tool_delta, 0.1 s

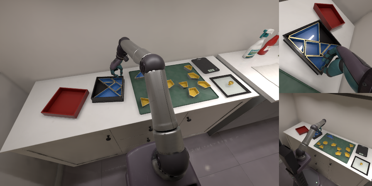R -155 561 635, 18 98 5, -94 18 -30, 14, tips 15 32 124, 24 62 125, 6 62 125, -10 41 65, -22 39 59. Base. Camera 652, 0 77 63, 100 0 0

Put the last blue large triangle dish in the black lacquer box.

R475420519507509542500t500499500i500501500m500500500r500499501l500500500 B500500500
